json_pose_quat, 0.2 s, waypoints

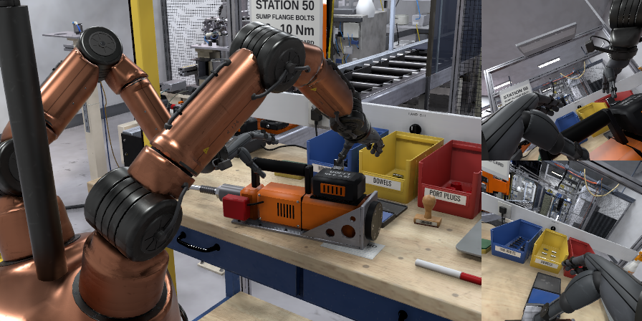R 678 -198 185, 26 42 -87, 94 -32 13, 81, tips 13 -10 103, 18 89 104, 3 90 105, -11 90 102. L 551 -36 184, 66 -48 -57, -70 -12 -71, 77, tips 13 6 104, 18 -83 105, 3 -85 105, -10 -85 102. Camera -472 -811 619, 72 61 -33, 63 -77 -4
{"right": {"position": [0.678, -0.198, 0.185], "rotation": [0.095, -0.777, -0.575, -0.237], "gripper": 0.081, "thumb": [0.013, -0.010, 0.103], "index": [0.018, 0.089, 0.104], "middle": [0.003, 0.090, 0.105], "ring": [-0.011, 0.090, 0.102]}, "left": {"position": [0.551, -0.036, 0.184], "rotation": [0.095, -0.594, 0.658, -0.453], "gripper": 0.077, "thumb": [0.013, 0.006, 0.104], "index": [0.018, -0.083, 0.105], "middle": [0.003, -0.085, 0.105], "ring": [-0.010, -0.085, 0.102]}}

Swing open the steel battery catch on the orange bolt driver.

{"right": {"position": [0.683, -0.197, 0.175], "rotation": [0.098, -0.779, -0.572, -0.240]}, "left": {"position": [0.564, -0.045, 0.171], "rotation": [0.094, -0.600, 0.653, -0.453], "gripper": 0.067, "thumb": [0.013, 0.001, 0.105], "index": [0.018, -0.078, 0.105], "middle": [0.003, -0.080, 0.105], "ring": [-0.010, -0.080, 0.102]}}
